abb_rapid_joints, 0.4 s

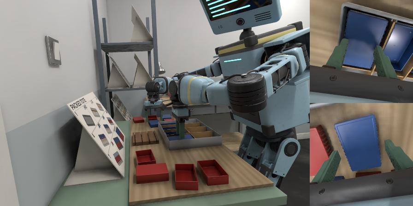R joints 84 37 -79 86 -106 88 -48, 524 -222 52, 0 0 -100, 100 9 0, 83. L joints 84 34 -81 105 -107 92 -108, 437 138 69, 0 0 -100, 4 -100 0, 48. Torso joints 490. Base. Camera 610 909 344, -8 -98 -16, -99 9 -5
T_ROB_R: MoveAbsJ [84.0,36.9,-78.7,85.7,-105.9,87.9,-47.7], vmax, fine, tool0;
T_ROB_R: g_MoveTo 83.0;
T_ROB_L: MoveAbsJ [83.8,34.4,-80.7,105.4,-106.9,92.1,-108.4], vmax, fine, tool0;
T_ROB_L: g_MoveTo 48.4;
Set_torso [490.2];
Set_base [0.0,0.0,0.0];

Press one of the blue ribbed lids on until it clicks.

T_ROB_L: MoveAbsJ [83.5,34.2,-80.9,105.0,-107.1,91.8,-108.5], vmax, fine, tool0;
T_ROB_L: g_MoveTo 36.4;
